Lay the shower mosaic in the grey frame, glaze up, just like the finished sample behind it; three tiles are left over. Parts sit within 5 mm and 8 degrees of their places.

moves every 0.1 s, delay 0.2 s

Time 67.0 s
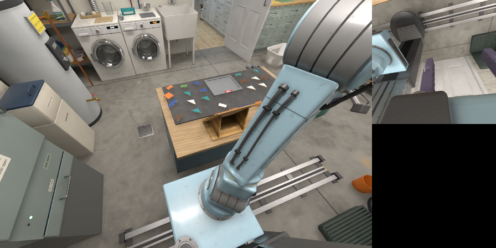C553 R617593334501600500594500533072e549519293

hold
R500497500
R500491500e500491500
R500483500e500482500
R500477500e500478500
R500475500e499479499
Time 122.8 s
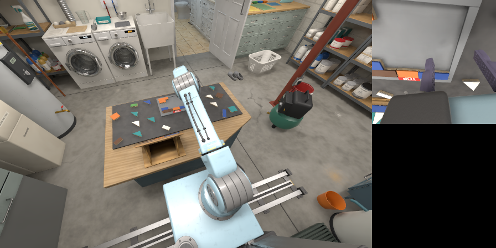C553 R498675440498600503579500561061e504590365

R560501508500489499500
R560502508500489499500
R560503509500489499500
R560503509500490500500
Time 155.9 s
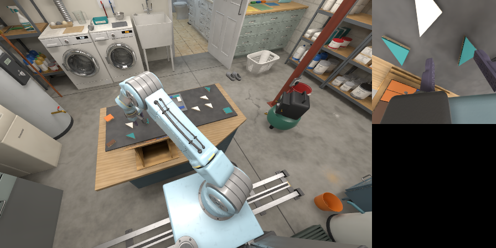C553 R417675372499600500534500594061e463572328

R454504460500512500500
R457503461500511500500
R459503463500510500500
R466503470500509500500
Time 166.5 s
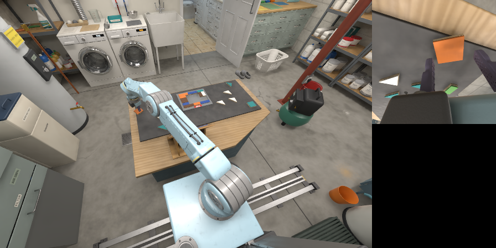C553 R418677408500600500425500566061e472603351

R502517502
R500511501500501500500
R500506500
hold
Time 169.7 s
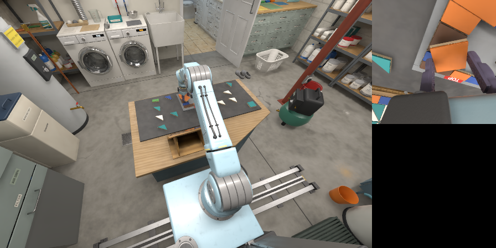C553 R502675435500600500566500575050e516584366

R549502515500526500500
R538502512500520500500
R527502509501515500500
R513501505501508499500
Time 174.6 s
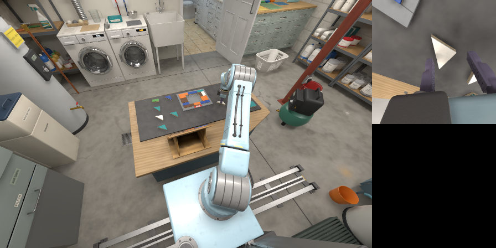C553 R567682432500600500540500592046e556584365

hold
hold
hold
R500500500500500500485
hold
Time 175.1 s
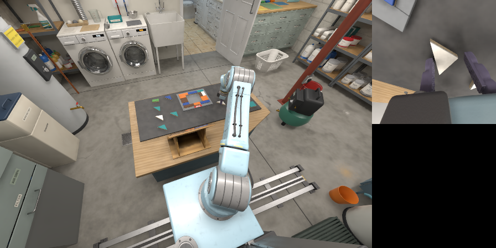C553 R567684432500600500540500591046e556585366

hold
hold
R500500500500500500493
hold
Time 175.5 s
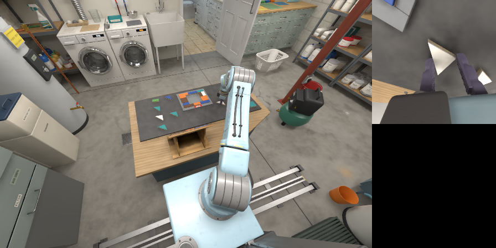C553 R567684432500600500541500591034e556585366

R500496500
R500487500
R494483501
R483487503
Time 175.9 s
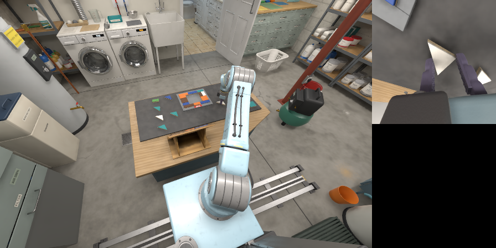C553 R567681432500600500541500591034e556584365

R471492507500501500500
R460494509
R453495511500501500500
R450497511500502500500
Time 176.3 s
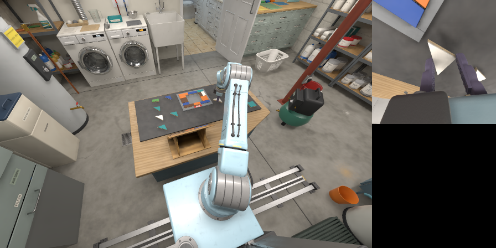C553 R555677435500600500541500591034e548582366

R450499511
R453501511500501500500
R460502509500501500500
R471503507
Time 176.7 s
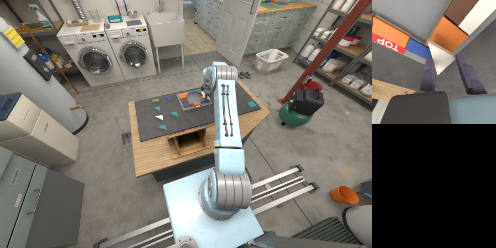C553 R533676440500600500543500590034e535585368

R482502504
R492501502500501501500
hold
R501500500500500500500
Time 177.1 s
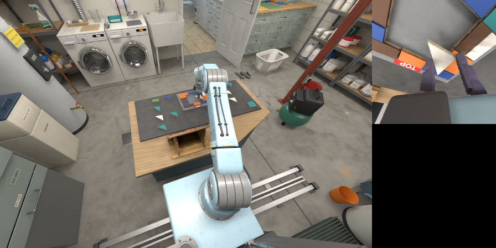C553 R524677442500600500544500590034e530588369

hold
R500501500
R500504500
R500507500
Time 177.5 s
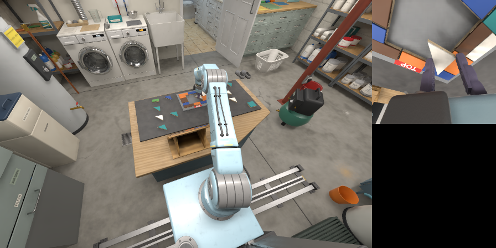C553 R524677442500600500544500590034e530588369

R500509500
R500508500
R501504501
hold
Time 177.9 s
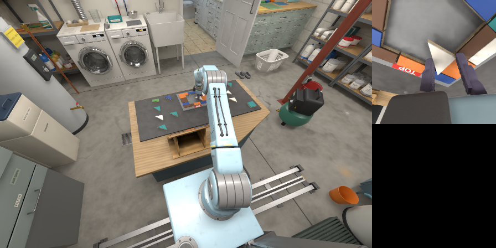C553 R524681442500600500544500590034e530591369

R501501500
hold
R500500500
hold
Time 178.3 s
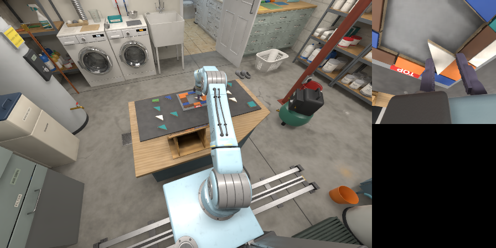C553 R525681442500600500544500590034e530591370

R500500500500500500515
R500500500500500500511
hold
hold
hold
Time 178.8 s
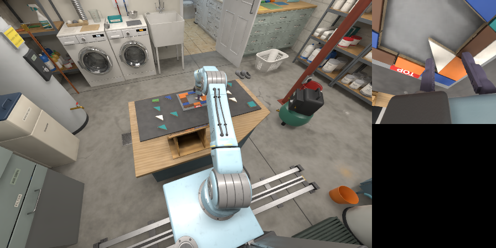C553 R525681442500600500544500590045e530591370

R499499498
R499496498
R499489499
R494487496
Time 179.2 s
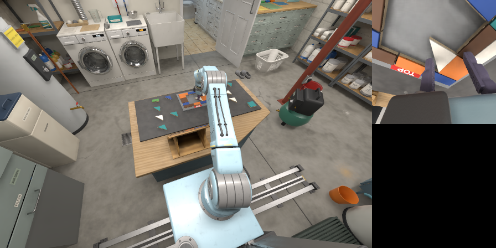C553 R524680441500600500544500590045e530590369

R485490490
R473494483
R463495478
R456495473
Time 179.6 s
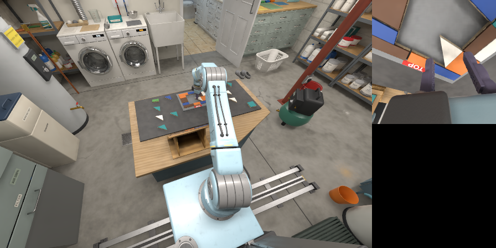C553 R518676437500600500544500590045e526583367

R454497471
R453498471e468482485
R452499471
R452499470
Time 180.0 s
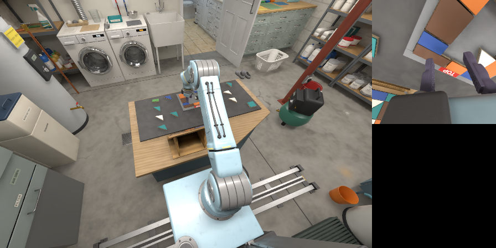C553 R498675425500600500544500590045e514574361

R452500470
R452501471
R451503470
R452503471
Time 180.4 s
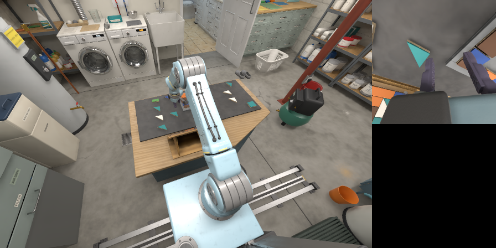C553 R476675412500600500544500590045e501569354

R452502471
R453503471
R457504473
R463504477
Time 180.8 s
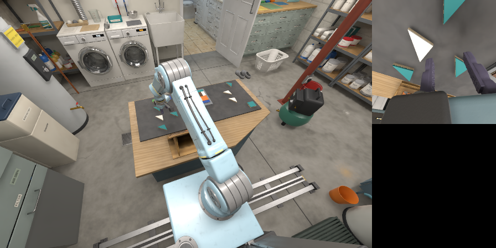C553 R456676399500600500544500590045e488569347

R473503484
R484502490
R493501496
hold
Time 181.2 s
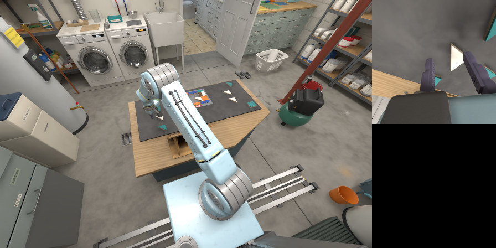C553 R443677391500600500544500590045e480570343

hold
hold
B500496500
B500485500
B500470500
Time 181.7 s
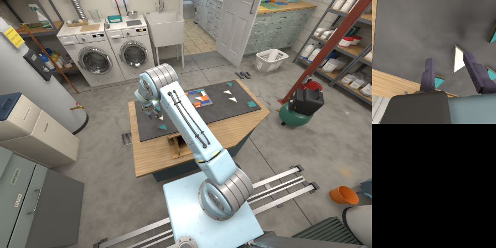C553 R443677391500600500544500590045e480570343

B500457500
B499449500
B499446499
B500448499
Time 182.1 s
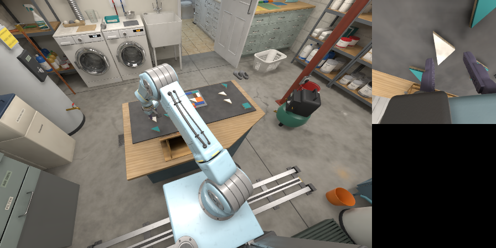C553 R443677391500600500544500590045e480570343

B500455500
B500467500
B500483500
hold
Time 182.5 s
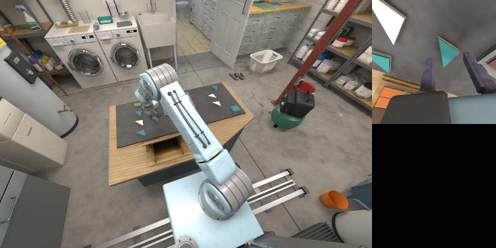C553 R442677391499600500544500590045e479570343

hold
hold
hold
hold
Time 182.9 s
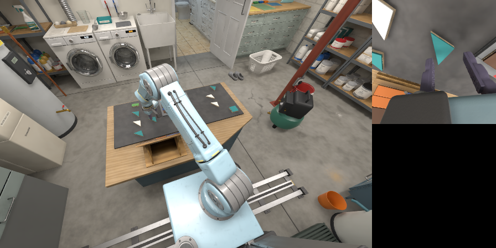C553 R443677391500600500544500590045e480570343

hold
R499508500
R498516500
R498517500
R499511500
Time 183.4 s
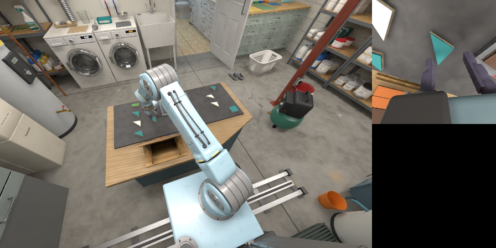C553 R442680391500600500544500590045e478573344

hold
R500502500
hold
hold
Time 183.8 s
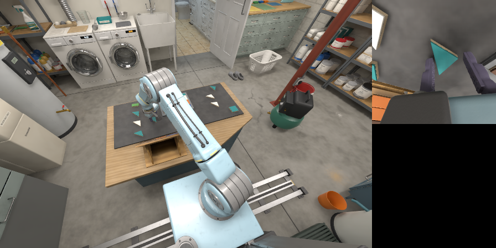C553 R442684391500600500544500590045e478575344

hold
hold
hold
R499500500
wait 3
R500500500500501499486
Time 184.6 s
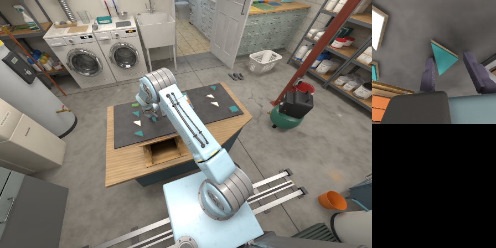C553 R442684391500600500544500590045e478575344

hold
R499500499500500500500
hold
R500495500500500500493
R500487500
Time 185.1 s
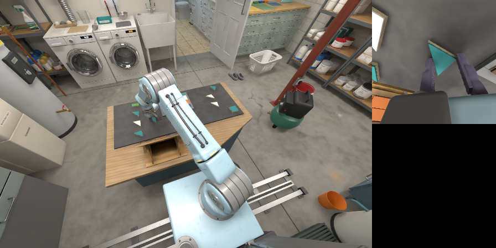C553 R442684391500600500545500589035e477575344

R504483504500504500500
R511487513500511500500
R519491523500519500500
R525493531500527500500
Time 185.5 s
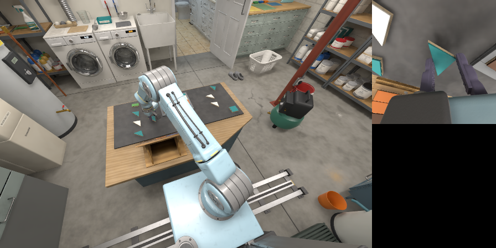C553 R443679392500600500549500587034e479572344

R530493537500532500500
R532495540500535501500
R533497541501536500500
R533498540501536500500
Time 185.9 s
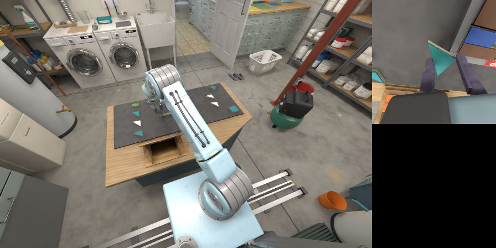C553 R454675406500600500581500559034e484575349

R533500540500535500500
R534501541500535500500
R532502539500534500500
R530502537500533500500
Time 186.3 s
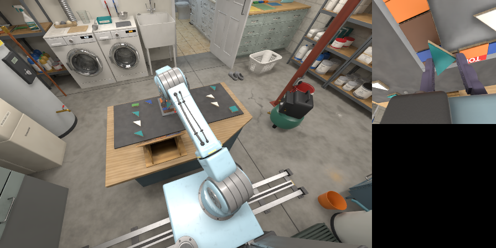C553 R469675424500600500600500508034e490585357

R526503531501527501500
R519504524501520500500
R511502514500513500500
R505501506
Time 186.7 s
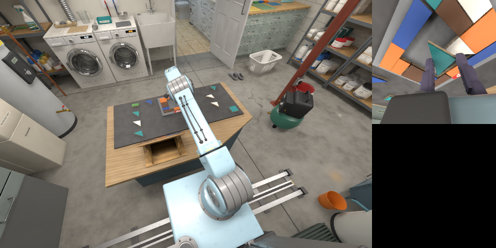C553 R481676439500600500593500463034e497598364

hold
hold
hold
R500505500
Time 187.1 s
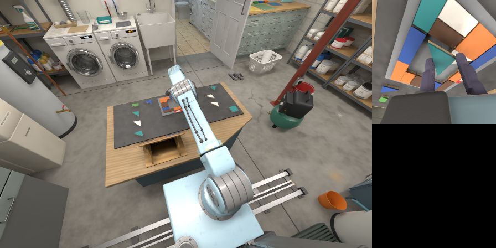C553 R484677442500600500590500456034e498600365

R500509500
R500511501
R500509501
R500506500
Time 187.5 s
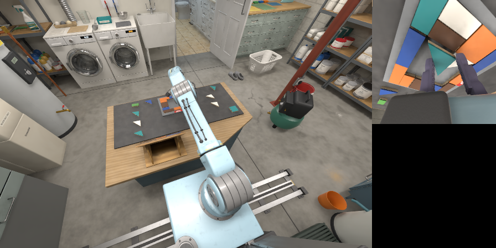C553 R484680442500600500590500456034e498602365

hold
R500501499
hold
R500500500
